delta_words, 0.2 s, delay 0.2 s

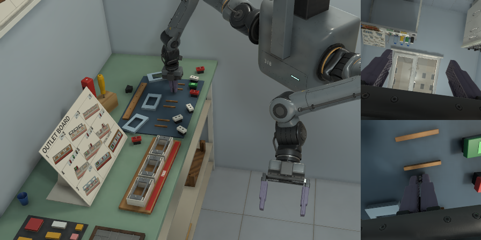R -125 1373 1988, 0 100 0, 97 0 -23, 8. L 200 983 849, -22 50 -84, 97 0 -25, 94. Base. Camera 1403, -4 62 78, 100 7 0

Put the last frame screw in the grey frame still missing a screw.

R left 1 up 9 away 1 tipaway 0 close 8 B500500500
